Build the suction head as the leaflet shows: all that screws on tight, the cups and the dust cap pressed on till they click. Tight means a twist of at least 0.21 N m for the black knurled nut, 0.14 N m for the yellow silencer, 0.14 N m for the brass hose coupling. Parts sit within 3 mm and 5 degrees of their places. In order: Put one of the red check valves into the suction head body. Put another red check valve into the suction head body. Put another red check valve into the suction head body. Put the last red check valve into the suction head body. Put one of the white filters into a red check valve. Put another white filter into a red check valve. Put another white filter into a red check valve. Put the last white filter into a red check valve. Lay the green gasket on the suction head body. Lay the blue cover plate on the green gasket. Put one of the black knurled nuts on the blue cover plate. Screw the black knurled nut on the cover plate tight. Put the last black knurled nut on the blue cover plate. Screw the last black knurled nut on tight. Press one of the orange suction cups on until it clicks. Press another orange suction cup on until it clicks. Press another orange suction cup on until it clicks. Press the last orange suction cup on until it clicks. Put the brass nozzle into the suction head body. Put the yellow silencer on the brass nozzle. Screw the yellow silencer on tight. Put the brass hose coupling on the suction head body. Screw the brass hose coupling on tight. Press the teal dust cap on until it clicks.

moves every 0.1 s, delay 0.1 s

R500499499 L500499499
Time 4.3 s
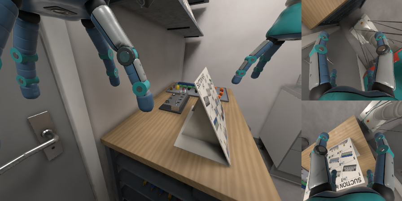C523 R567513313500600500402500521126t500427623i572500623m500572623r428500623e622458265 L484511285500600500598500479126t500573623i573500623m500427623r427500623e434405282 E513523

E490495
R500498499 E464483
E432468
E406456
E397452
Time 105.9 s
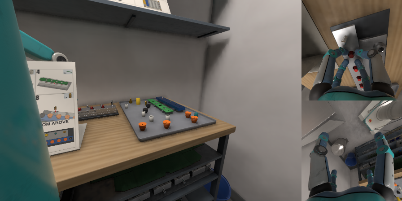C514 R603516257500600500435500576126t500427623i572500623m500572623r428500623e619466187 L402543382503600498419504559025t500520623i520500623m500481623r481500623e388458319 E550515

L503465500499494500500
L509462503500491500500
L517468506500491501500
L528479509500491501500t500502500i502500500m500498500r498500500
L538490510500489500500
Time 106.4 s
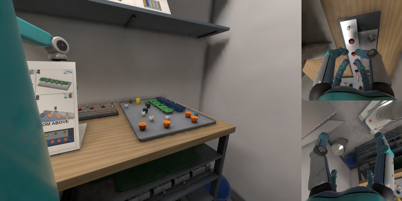C514 R603516257500600500435500576126t500427623i572500623m500572623r428500623e619466187 L406527384503600497413504550025t500520623i520500623m500481623r481500623e387456317 E550515

L545497509500488500500
L550499506500488500500
L552499502500487500500
L552498499500487500500
L552498496500487500500t500502500i502500500m500497500r497500500
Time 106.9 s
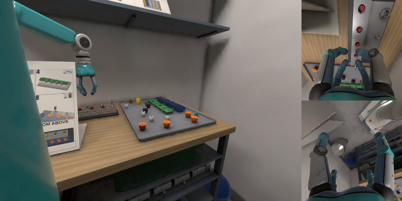C514 R603516257500600500435500576126t500427623i572500623m500572623r428500623e619466187 L431525388503600498404503529029t500522623i521500623m500479623r479500623e395454328 E550515

L552498493500487500500
L551498491500487500500i502500500r498500500
L551498489500487500500
L550498488500487500500
L550498488500487500500e529496518
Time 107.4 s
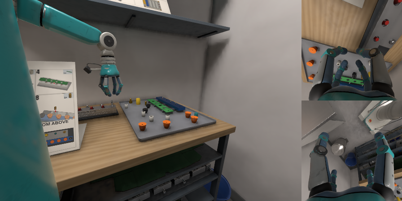C514 R603516257500600500435500576126t500427623i572500623m500572623r428500623e619466187 L460525385502600499400502505034t500523623i523500623m500476623r476500623e407453338 E550515

L551498488500487500500t500503500i503500500m500498500r498500500e533494518
L551497488500487500500e536496518
L549504489500487500500t500504500i504500500m500497500r496500500
L547511491500487500500t500502500
L542520493500487500500m500498500
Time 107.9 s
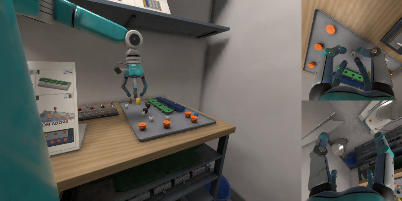C514 R603516257500600500435500576126t500427623i572500623m500572623r428500623e619466187 L488526379501600499402501480039t500526623i526500623m500474623r474500623e425452348 E550515

L533529495500488500500
L519530498501490500500
L508522499501493500500
L502512499
L500503499500499499500
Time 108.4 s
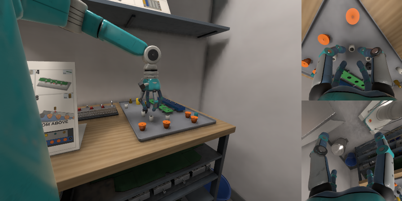C514 R603516257500600500435500576126t500427623i572500623m500572623r428500623e619466186 L503540377500600500408500461042t500527623i528500623m500472623r472500623e441456354 E550515

hold
L499498500
hold
L499502500t500499500i498500500m500501500r502500500
L499508500t500496499i493500498m500507498r507500498
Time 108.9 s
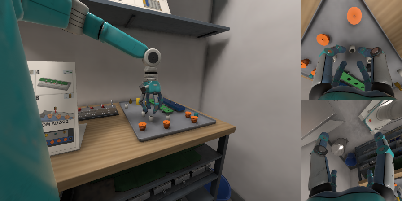C514 R603516257500600500435500576126t500427623i572500623m500572623r428500623e619466187 L503542377500600500408500460042t500527623i528500623m500472623r472500623e441457354 E550515

L499513500t500497500i496500500m500503500r504500500
L499515500i497500499m500503499r503500499e507505502
L499514499t500495499i493500498m500507498r507500498e507505502
L499510499t500499500i499500500m500501500r501500500e504503501
L499506499t500497499i495500499m500505499r505500499
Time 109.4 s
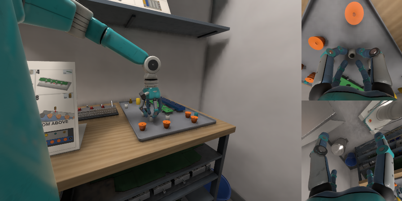C514 R603516257500600500435500576126t500427623i572500623m500572623r428500623e619466187 L503549377500600500408500460032t500523623i522500622m500478622r478500622e443459355 E550515

L500502500t500500501i501500501m500499501r499500501
Lt500496499i495500499m500504499r505500499
Lt500501501i503500502m500497502r497500502
Lt500498500i499500501m500501501r501500501
L499498499t500492501i497500501m500508501r503500501
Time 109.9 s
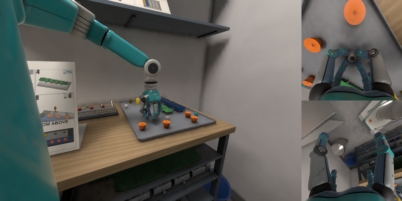C514 R603516257500600500435500576126t500427623i572500623m500572623r428500623e619466187 L503551377500600500408500460026t500520622i519500622m500481622r482500622e444460355 E550515

Lt500493500m500504500
Li495500500m500505500r505500500
Lt500499500i495500500m500501500r505500500
Lt500497499i497500499m500504499r503500499
L499497500t500495498i496500497m500507497r505500497
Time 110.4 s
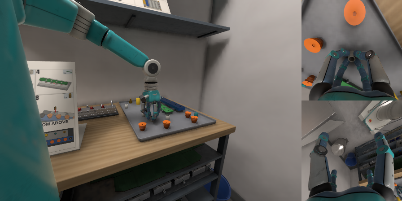C514 R603516257500600500435500576126t500427623i572500623m500572623r428500623e619466187 L503551377500600500408500460017t500515623i515500623m500484623r484500624e444460355 E550515

L499494500
L500488499t500496498m500506497
L500478499
L499471499i497500499
L499474499
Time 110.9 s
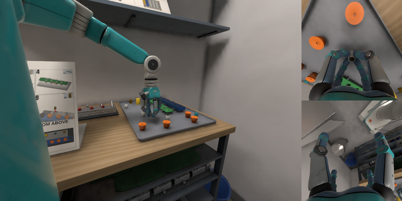C514 R603516257500600500435500576126t500427623i572500623m500572623r428500623e619466187 L503546377501600500408501460015t500514623i514500622m500485623r485500623e443458355 E550515

L499482499
L499490500
hold
hold
hold
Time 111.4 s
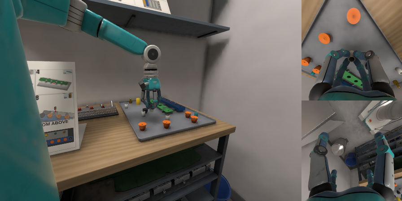C514 R603516257500600500435500576126t500427623i572500623m500572623r428500623e619466187 L503539377501600500408501460015t500514623i514500622m500485623r485500623e440455354 E550515

hold
hold
L499498499
hold
L499498499
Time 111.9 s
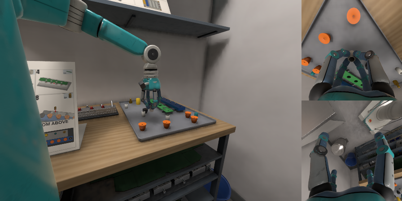C514 R603516257500600500435500576126t500427623i572500623m500572623r428500623e619466187 L503539377500600500408500460015t500514623i514500622m500485623r485500623e440455354 E550515

hold
hold
L497489501500503500500
L492478503500506500500
L481471509500509500500
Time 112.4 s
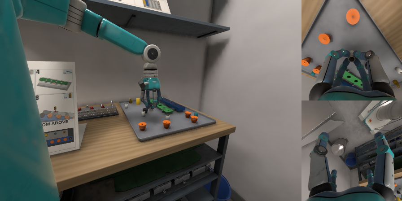C514 R603516257500600500435500576126t500427623i572500623m500572623r428500623e619466186 L502537377500600500408500462015t500514623i514500622m500485623r485500623e439455353 E550515

L469471515500511500500
L459478519500512500500
L454487520501513500500
L450494519501514501500
L449497516500514501500
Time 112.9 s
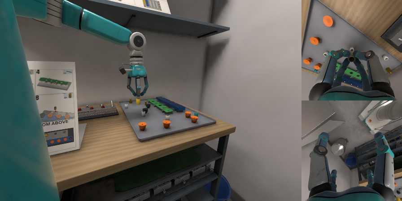C514 R603516257500600500435500576126t500427623i572500623m500572623r428500623e619466187 L485526385501600500402501482015t500514623i514500622m500485623r485500623e425453349 E550515

L449498513500513500500
L448498510500513500500
L448498507500513500500
L447498504500513501500
L446498502501514501500
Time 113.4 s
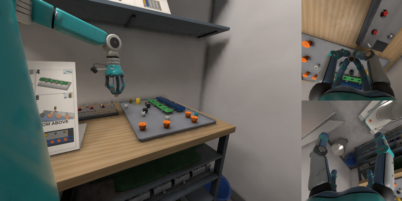C514 R603516257500600500435500576126t500427623i572500623m500572623r428500623e619466187 L457525392501600500400501507015t500514623i514500622m500485623r485500623e409453340 E550515

L446499499501514500500
L447498495500513500500e475503477
L448498492500513501500
L449499489500514500500
L449499487500513500500
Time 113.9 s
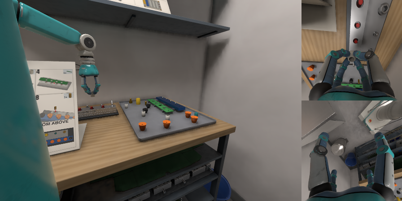C514 R603516257500600500435500576126t500427623i572500623m500572623r428500623e619466187 L428525391501600500405500532015t500514623i514500622m500485623r485500623e395454328 E550515

L453499486500512501500i498500499m501506497
L459502486500512501500e484505478
L469513488500511500500
L478522491500509500500
L487521495500507500500
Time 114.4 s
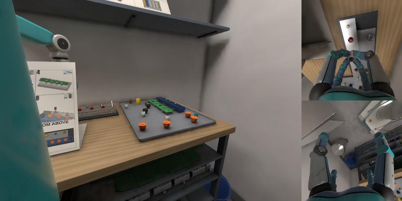C514 R603516257500600500435500576126t500427623i572500623m500572623r428500623e619466187 L405528383501600500415501553015t500514623i515500622m500485623r485500623e386456316 E550515

L495516498500505500500m501506497
L499508499m501506497
Lm501506497
Lm501506498
Li497500499m501506498
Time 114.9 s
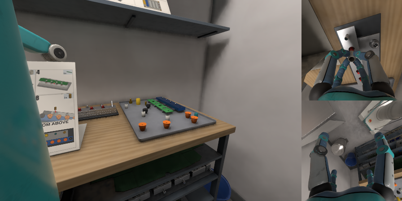C514 R603516257500600500435500576126t500427623i572500623m500572623r428500623e619466187 L401536382501600500420501559015t500514623i515500622m500485622r485500623e386457316 E550515

L500499500t500496498m501506498
L500505500m501506497
L500511500m501506497r504500498
L500512501m501506497
L500510500m501506497
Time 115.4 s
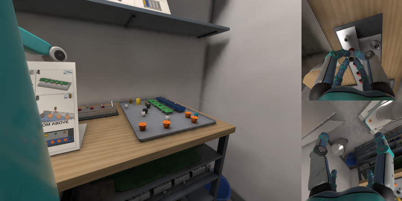C514 R603516257500600500435500576126t500427623i572500623m500572623r428500623e619466187 L401539382501600500419501559015t500514623i514500622m500485623r485500623e387457317 E550515

L500509500m501506497
L500508500m501506498
L500505499m502506498
Lm502506498
Lm502506497
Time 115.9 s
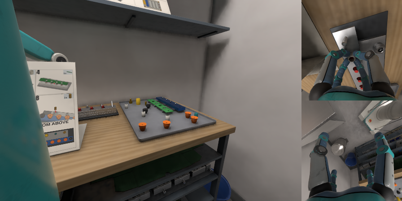C514 R603516257500600500435500576126t500427623i572500623m500572623r428500623e619466187 L401544382500600500420501559015t500514623i514500622m500485623r485500623e388457319 E550515

Lm502506497
Lt500497498i498500499m501505498r503500499
Lt500499500i499500500m500502500r501500500
Lt500501500i501500500m500499500r499500500
Lt500502500i502500500m500498500r498500500
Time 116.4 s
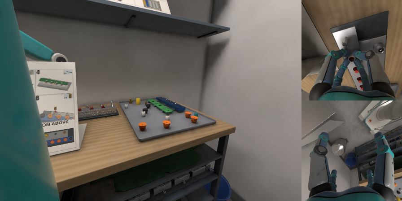C514 R603516257500600500435500576126t500427623i572500623m500572623r428500623e619466187 L401544382500600500419500559016t500514623i514500623m500485623r484500623e388457319 E550515

Lt500503500i504500500m500497500r497500500
Lt500504500i505500500m500495500r496500500
Lt500506500i506500500m500495500r495500500
Lt500505500m500496500
hold
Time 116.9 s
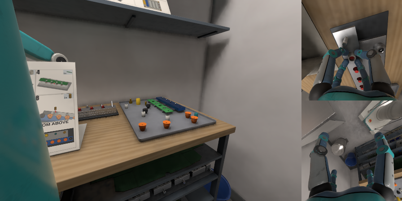C514 R603516257500600500435500576126t500427623i572500623m500572623r428500623e619466187 L401544382500600500419500559026t500519623i519500623m500480623r480500623e388457319 E550515

hold
Lm500499500
L500498500
L500497500
hold
hold
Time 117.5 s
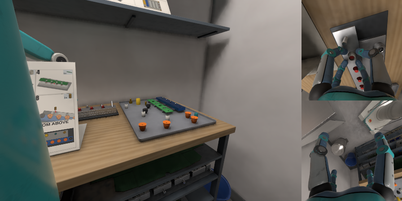C514 R603516257500600500435500576126t500427623i572500623m500572623r428500623e619466187 L401544382500600500419501559031t500522623i522500623m500477623r478500623e388457319 E550515

hold
L499490500
L500480500
L503467500
L508460502
L515465505
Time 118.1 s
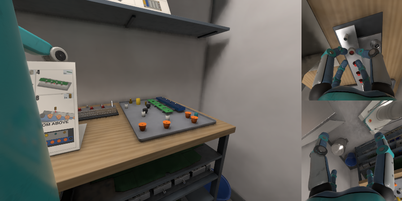C514 R603516257500600500435500576126t500427623i572500623m500572623r428500623e619466187 L402536382501600500419501559032t500522623i522500623m500477623r478500623e387456316 E550515

L524476508e505501509
L537487510
L548495511
L553499509
L554499506t500502500i502500500m500498500r498500500
